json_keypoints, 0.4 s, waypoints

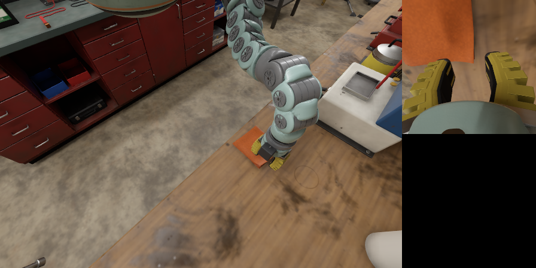R 394 -418 59, 1 -3 -100, 68 -73 2, 40. Camera 202 -629 522, -1 52 -85, 100 2 0
{"arm": {"points": [393.2, -414.4, 178.8, 373.4, -395.8, 58.2, 414.2, -439.4, 59.6]}}

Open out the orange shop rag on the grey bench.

{"arm": {"points": [389.4, -418.5, 139.9, 372.5, -402.2, 18.7, 410.3, -446.5, 21.4]}}
